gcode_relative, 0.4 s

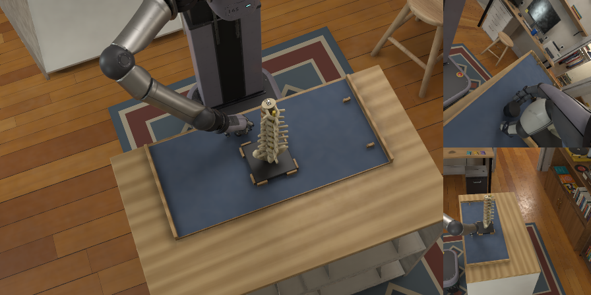R 358 -110 815, 0 0 -100, 0 100 0, 43, tips 13 12 105, 20 68 105, 5 68 105, -9 34 55. Base. Camera 1182 -318 2475, -43 8 -90, 33 94 -7

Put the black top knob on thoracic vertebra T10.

G91 G1 X-0.4 Y0.0 Z0.8 A0.0 B0.0 C0.0 S36.6
M100 (thumb) -0.1 6.3 0.0
M100 (index) 0.0 -5.7 0.0
M100 (middle) 0.0 -6.2 0.0
